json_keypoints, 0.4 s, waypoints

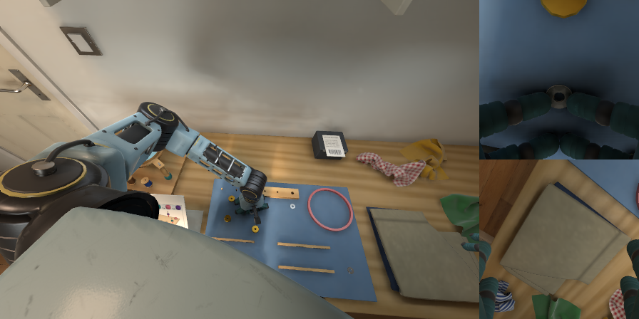R 377 -441 282, 0 0 -100, 50 87 1, 112, tips 19 -66 131, 19 66 131, -19 66 131, -19 -66 131. L 331 104 0, 0 0 -100, -64 77 0, 10, tips 19 13 109, 19 -13 109, -19 -8 109, -19 8 109. Base. Head 29 57. Camera 113 32 708, 47 26 -84, 48 -88 0
{"right": {"points": [376.9, -441.4, 402.0, 344.7, -498.0, 281.6, 410.1, -383.7, 282.3], "thumb": [18.6, -65.9, 131.1], "index": [18.6, 65.7, 131.2], "middle": [-18.6, 65.7, 131.2], "ring": [-18.6, -65.7, 131.2]}, "left": {"points": [330.7, 104.6, 120.3, 321.2, 115.7, 0.2, 340.3, 92.8, 0.3], "thumb": [18.5, 12.8, 108.8], "index": [18.6, -13.2, 108.8], "middle": [-18.6, -7.5, 109.0], "ring": [-18.6, 8.3, 109.0]}, "base": [0.0, 0.0, 0.000], "head": [0.500, 1.000]}

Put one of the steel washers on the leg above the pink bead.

{"right": {"points": [377.3, -441.2, 401.9, 345.1, -497.9, 281.5, 410.5, -383.6, 282.3]}, "left": {"points": [330.8, 104.6, 119.6, 324.6, 112.2, -0.4, 337.5, 96.9, -0.4], "thumb": [18.5, 9.9, 106.7], "index": [18.6, -9.2, 105.7], "middle": [-18.6, -3.5, 106.1], "ring": [-18.6, 4.9, 106.1]}, "base": [-0.1, 0.0, 0.000], "head": [0.499, 0.998]}
